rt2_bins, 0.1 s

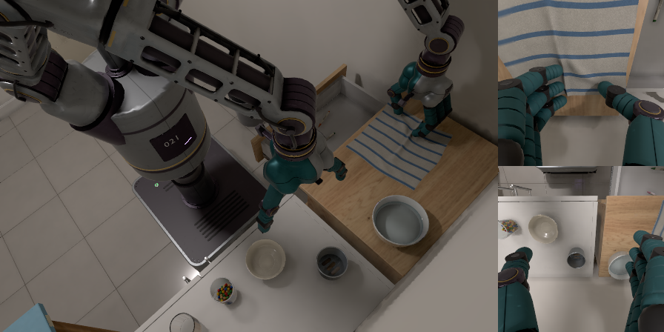R 643 113 404, 0 0 -100, 0 100 0, 202, tips 0 -119 232, 37 116 235, 0 116 235, -37 116 235. L 634 663 176, 0 0 -100, -100 0 0, 70, tips 0 50 232, 37 -48 234, 0 -48 234, -37 -45 235. Camera 924 -135 1220, -46 22 -86, 65 74 -15

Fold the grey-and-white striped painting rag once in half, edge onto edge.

0 128 128 128 128 128 128 0 128 128 128 128 128 128 128 128 128 128 128 128 128 128 128 128 128 128 169 128 124 127 128 130 128 128 130 128 128 130 128
